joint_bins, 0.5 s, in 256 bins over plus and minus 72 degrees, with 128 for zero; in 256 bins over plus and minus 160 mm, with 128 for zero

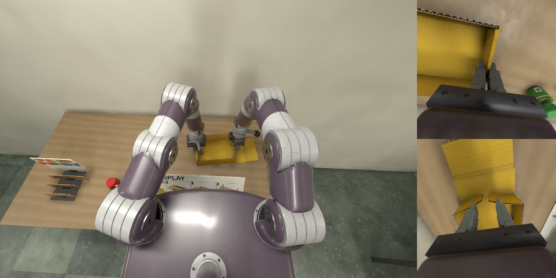R joints -8 56 33 72 -1 19 -87, 472 -136 71, 1 -1 -100, -99 -10 -1, 41. L joints -17 79 -9 98 -9 13 32, 450 79 50, 0 4 -100, -10 99 4, 12. Torso joints 858. Base. Camera 9 3 918, 51 1 -86, 3 -100 0

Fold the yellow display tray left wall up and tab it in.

128 128 128 128 128 128 128 112 120 134 127 117 100 148 162 24 128 128 128 128
